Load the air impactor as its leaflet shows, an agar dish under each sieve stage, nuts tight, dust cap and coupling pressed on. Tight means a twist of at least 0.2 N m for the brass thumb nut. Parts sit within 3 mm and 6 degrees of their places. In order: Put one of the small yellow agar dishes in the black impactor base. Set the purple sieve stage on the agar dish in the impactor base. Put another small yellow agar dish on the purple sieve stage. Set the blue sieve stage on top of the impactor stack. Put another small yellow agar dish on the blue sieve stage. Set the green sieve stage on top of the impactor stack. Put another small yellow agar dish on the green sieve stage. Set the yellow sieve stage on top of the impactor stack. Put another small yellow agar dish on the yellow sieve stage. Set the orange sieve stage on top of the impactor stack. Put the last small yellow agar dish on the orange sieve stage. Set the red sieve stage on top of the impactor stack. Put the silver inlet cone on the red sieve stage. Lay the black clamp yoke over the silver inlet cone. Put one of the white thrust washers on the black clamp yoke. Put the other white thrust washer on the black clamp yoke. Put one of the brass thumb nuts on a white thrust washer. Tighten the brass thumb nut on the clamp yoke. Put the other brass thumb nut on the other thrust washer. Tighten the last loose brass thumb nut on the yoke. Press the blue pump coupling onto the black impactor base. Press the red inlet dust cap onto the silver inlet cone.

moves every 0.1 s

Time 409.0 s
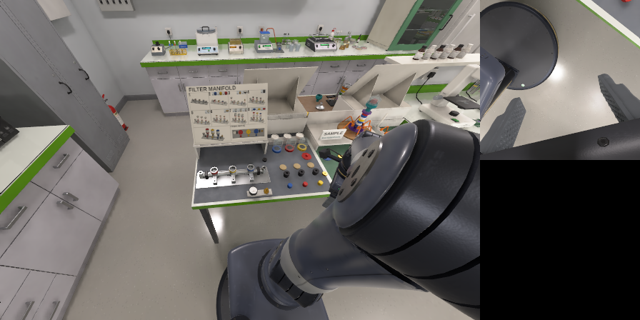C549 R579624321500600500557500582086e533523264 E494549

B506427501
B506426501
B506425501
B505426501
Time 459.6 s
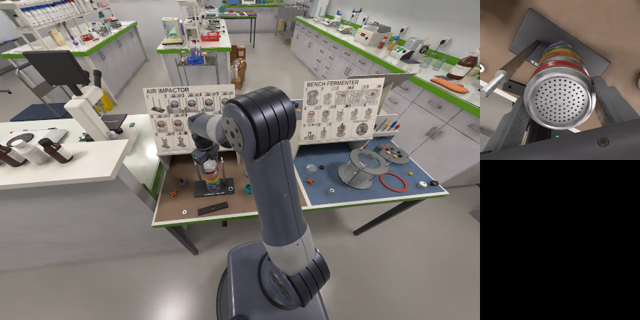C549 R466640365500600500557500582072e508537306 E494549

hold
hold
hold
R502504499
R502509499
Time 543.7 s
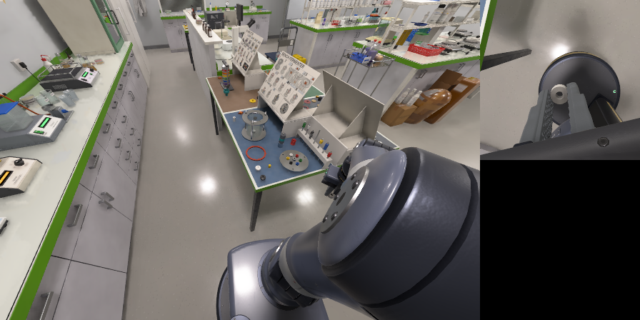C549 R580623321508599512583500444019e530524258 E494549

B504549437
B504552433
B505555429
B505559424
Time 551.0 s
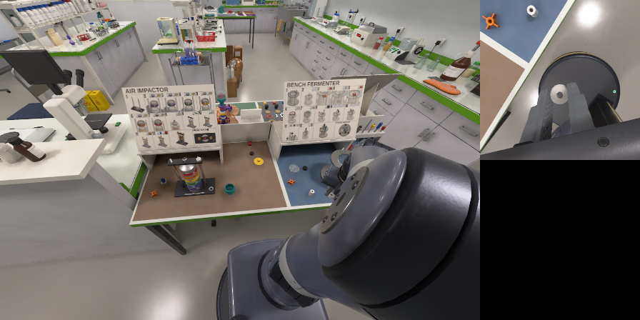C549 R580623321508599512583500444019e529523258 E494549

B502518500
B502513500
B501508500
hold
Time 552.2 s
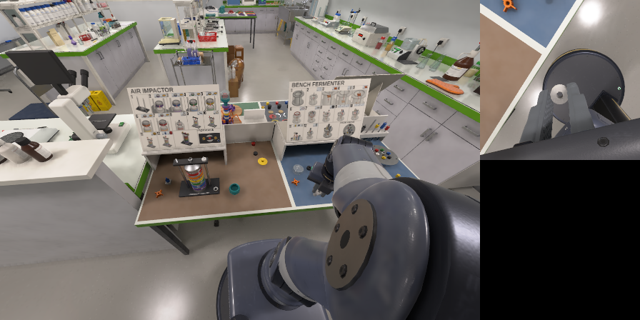C549 R567623324509599511583499444019e527524253 E494549

R450498517
R449497517
R448498517
R447499517
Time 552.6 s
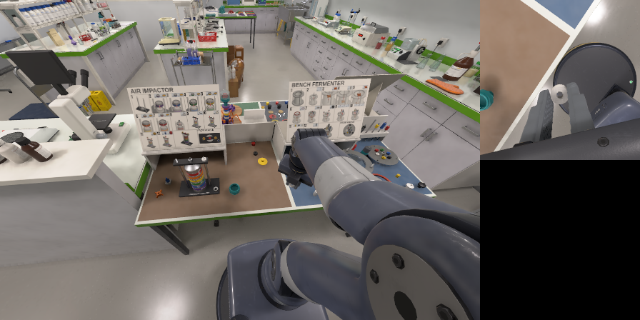C549 R545622332509599511583499444019e533524250 E494549

R448499517
R448499517
R448500517
R448500517
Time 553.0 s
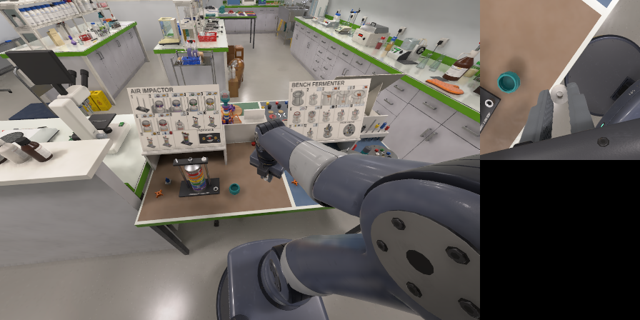C549 R522622339509599512583499444019e537523259 E494549

R447500518
R447499518
R446498518
R447498517
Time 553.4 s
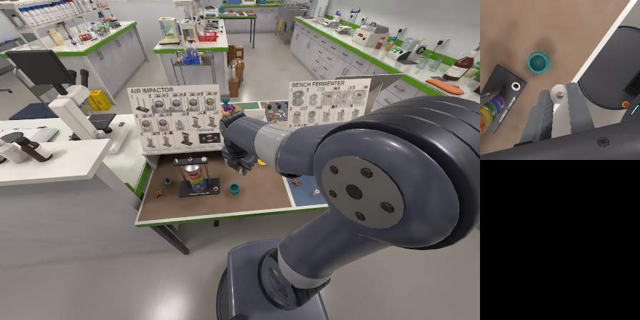C549 R502621345509599512583499444019e532523273 E494549

R448498517
R448498517
R446499517
R446499517
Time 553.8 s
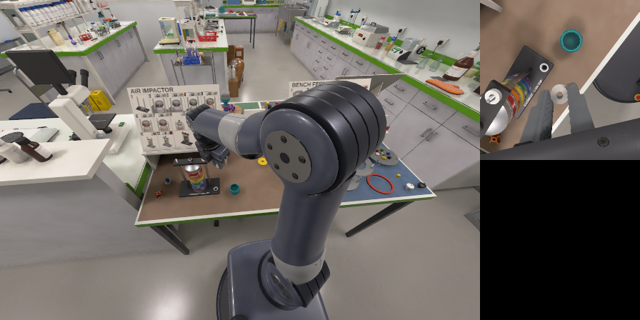C549 R476621353508599511583499444019e521526285 E494549

R448498517
R450497517
R450498516
R449499515
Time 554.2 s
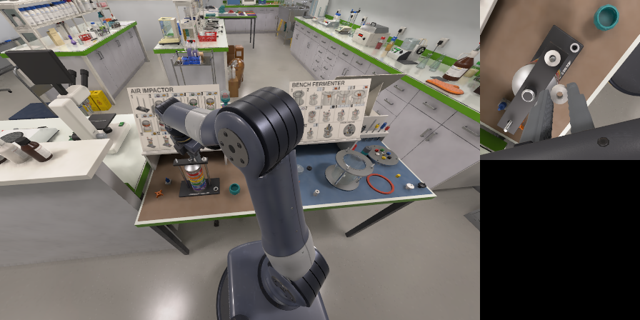C549 R453620361508599511583499444019e507533296 E494549

R451498514
R455498513
R466498510
R477499507
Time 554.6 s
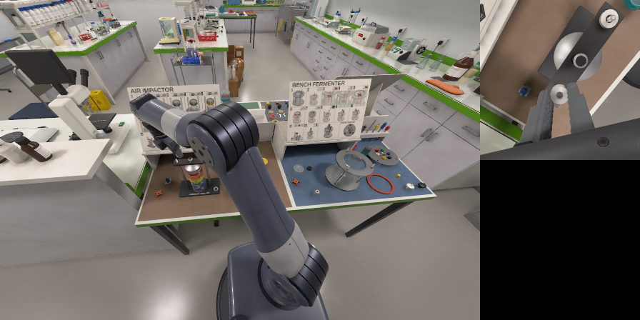C549 R436619366508599511583499444019e494542304 E494549

R489499504
hold
hold
hold
hold
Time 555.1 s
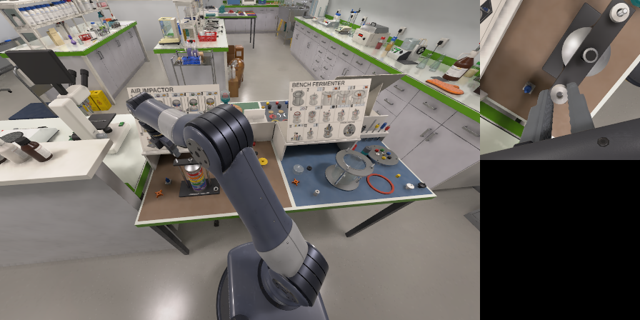C549 R434619367508599512583500444019e492544305 E494549

R500503497
R499506494
R499507494
R499506496
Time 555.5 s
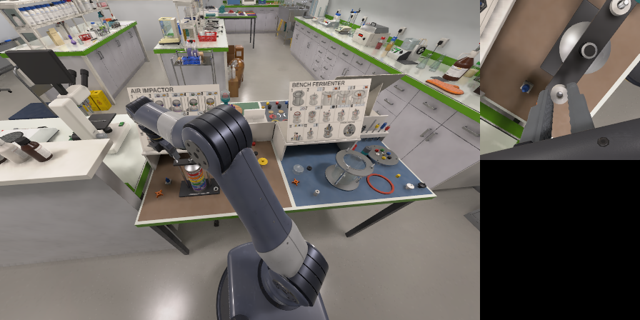C549 R433622365508599512583500444019e491544305 E494549

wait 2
R501499499
hold
R501500499
R501502500
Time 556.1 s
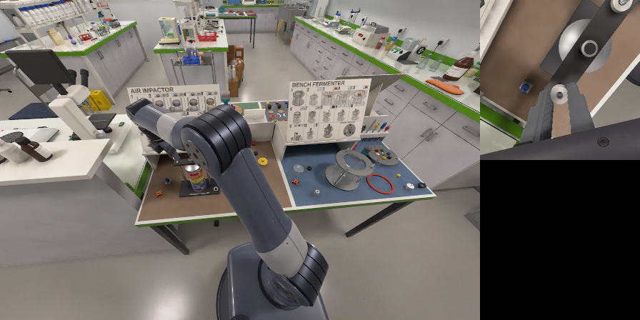C549 R433623365508599512583500444019e491544305 E494549

R501505500
R501508499
R501509499
R501509499
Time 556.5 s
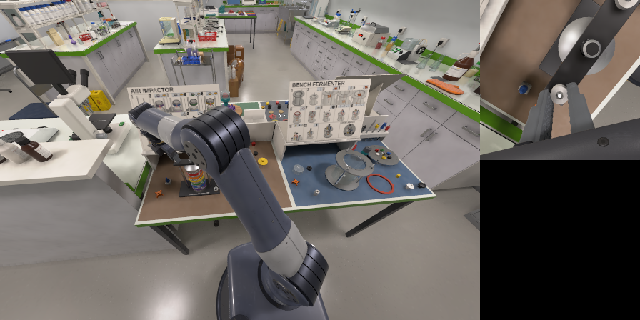C549 R433627365508599512583500444019e490545305 E494549

R501509499
hold
R501501499
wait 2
R501500500500500500515
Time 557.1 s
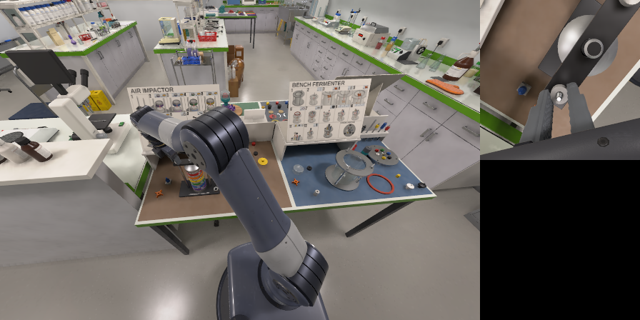C549 R433629364508599512583500444019e490545305 E494549

hold
hold
hold
hold
hold
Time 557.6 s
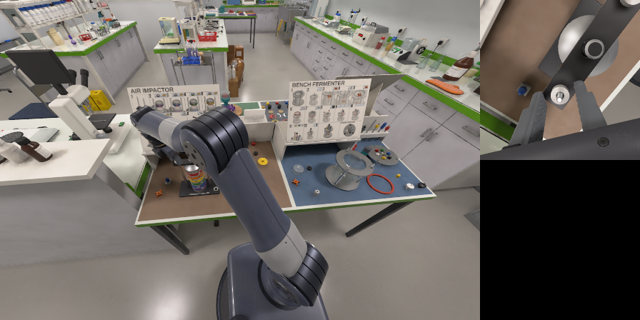C549 R433629365508599512583500444034e490545305 E494549

R504487499
R509476497
R524474492499500501500
R539480487498500501500
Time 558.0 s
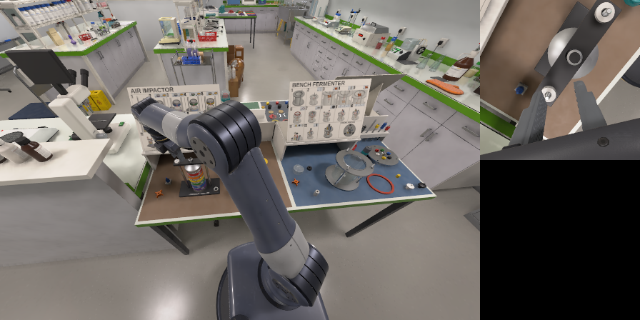C549 R437622363508599511583500444034e495541303 E494549

R547488485
R549496484499500501500
R550500485499500501500
R551501486499500501500
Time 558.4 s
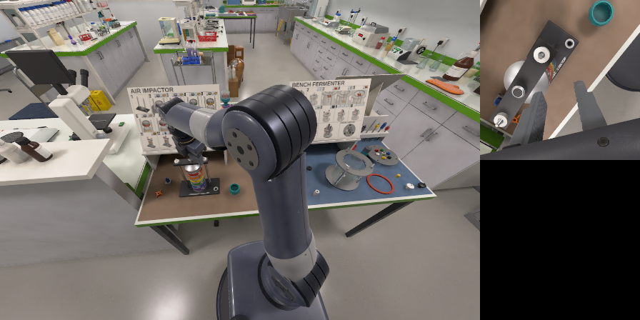C549 R461619356505599509583501445034e509531294 E494549

R551502486498500500500
R552503485
R551502485499500500500
R552501485499500501500
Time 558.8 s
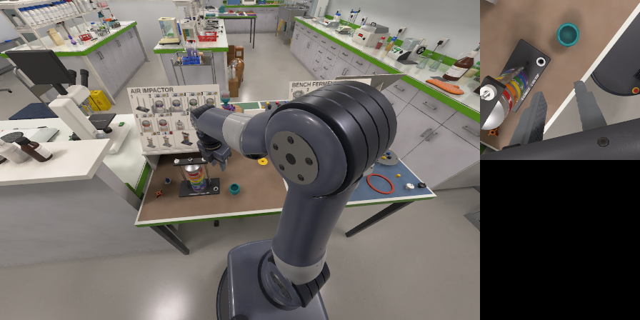C549 R483620350504600507583500445034e522525284 E494549

R553501485
R552501486499500500500
R553501486498500500500
R553502486
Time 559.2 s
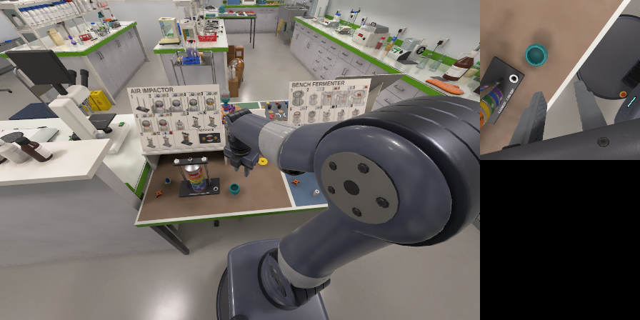C549 R505621344503600505583501445034e532523273 E494549

R554502485499500500500
R554501486499500500500
R554500486
R552501486499500500500
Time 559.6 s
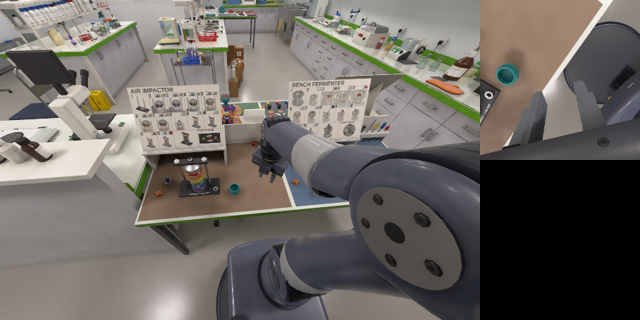C549 R528622337502600505583501445034e536523262 E494549

R552502486498500500500
R552502488
R551502487
R550502485499500500500
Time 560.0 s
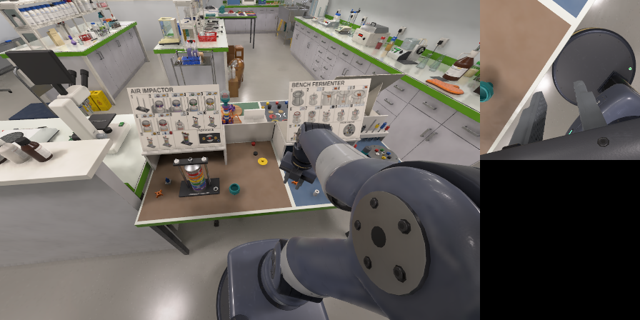C549 R550623331501600503583501445034e533523257 E494549

R549501484498500500500
R550501485
R548500487498500499500
R545500488498500500500
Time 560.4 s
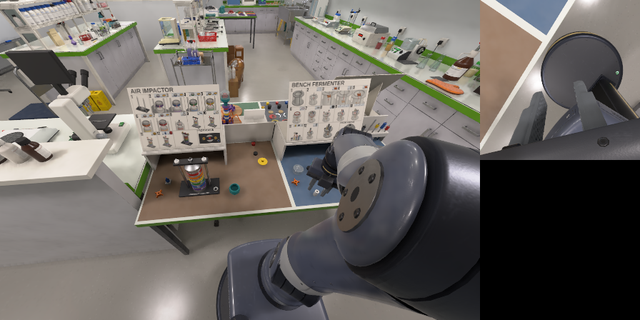C549 R570623324500600501583501445034e531523261 E494549

R537500491
R526500494
R514500498
hold
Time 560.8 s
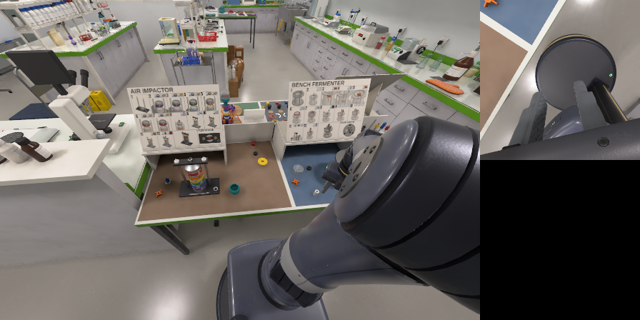C549 R579624322500600500583501445034e533523265 E494549

hold
hold
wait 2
R500500501
hold
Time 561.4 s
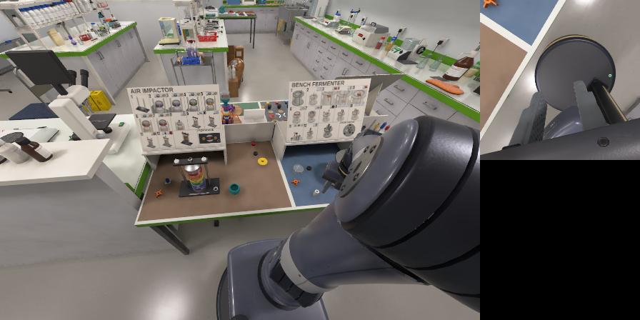C549 R579624322500600500583500445034e534523265 E494549

R500500501
hold
hold
hold
B500497500
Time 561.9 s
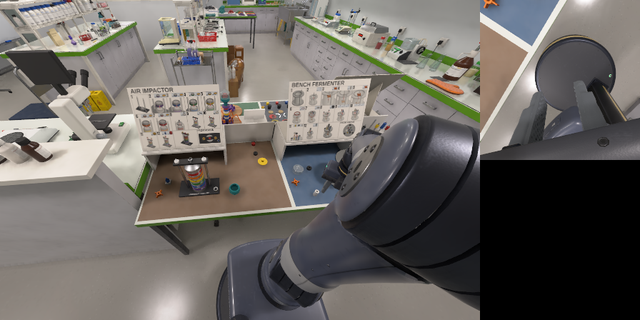C549 R579624322500600500583500445034e534523265 E494549

B499493500
B498487500
B498482500
B497476500
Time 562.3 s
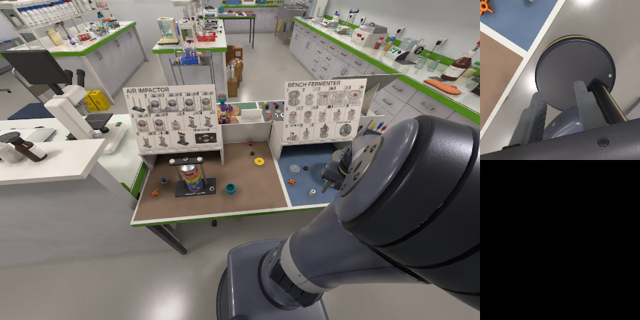C549 R580624322500600500583500445034e533523265 E494549

B497472500
B496467500
B496462501
B495457501
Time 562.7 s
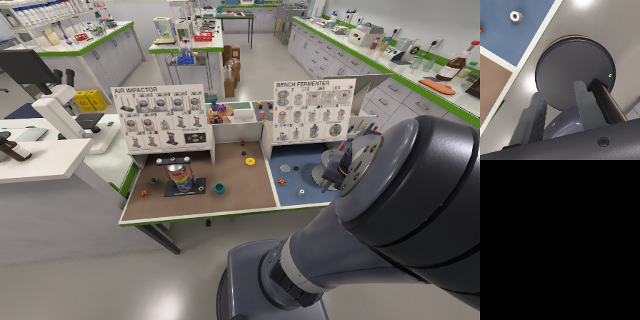C549 R580624322500600500583500445034e532523265 E494549

B494453500
B494449500
B493444501
B493442501
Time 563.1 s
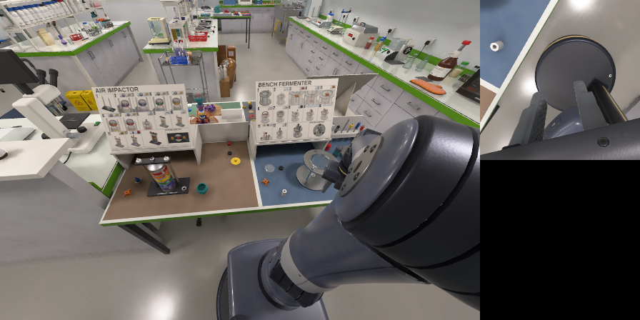C549 R579624322500600500583500445034e531523265 E494549

B493440500
B493436500
B492432500
B492431501
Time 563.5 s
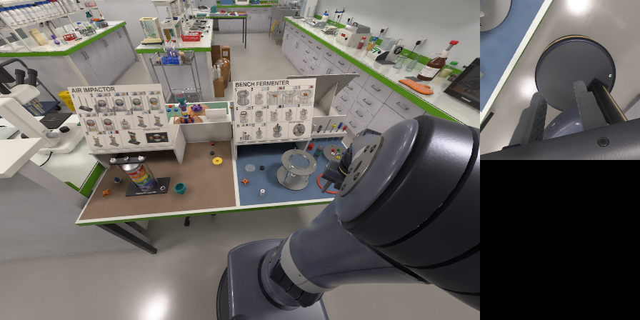C549 R579624322500600500583500445034e530523265 E494549

B492430501
B491428501
B491427500
B491426500
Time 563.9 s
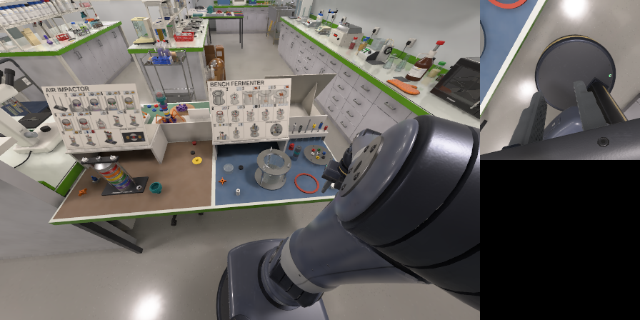C549 R579624322500600500583500445034e530523265 E494549

B491427500
B491427501
B491425501
B492426501
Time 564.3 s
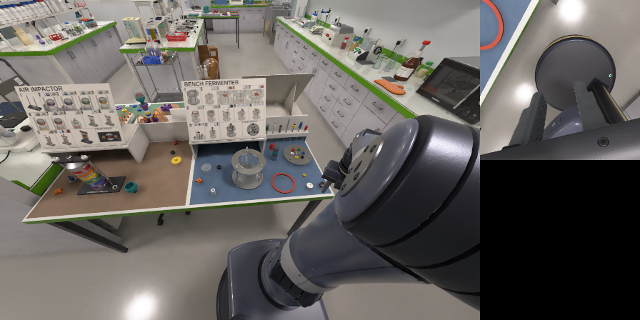C549 R579624322500600500583500445034e530523265 E494549

B492429500
B492432500
B492432501
B492434501
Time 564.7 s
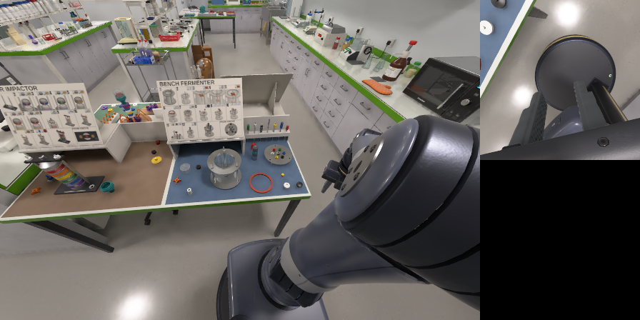C549 R579624322500600500583500445034e530523265 E494549

B492438500
B493442500
B494445501
B494448501
